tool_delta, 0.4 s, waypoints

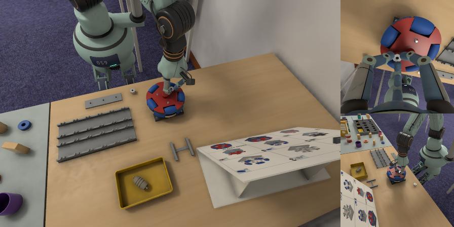R 17 477 393, 0 100 1, -100 0 -10, 16, tips 0 -16 147, 13 8 146, -14 10 148. Base. Camera 572, 2 86 50, 100 -3 0

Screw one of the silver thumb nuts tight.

R500500502500500531484t500503499i496501499m504493497 B500500500
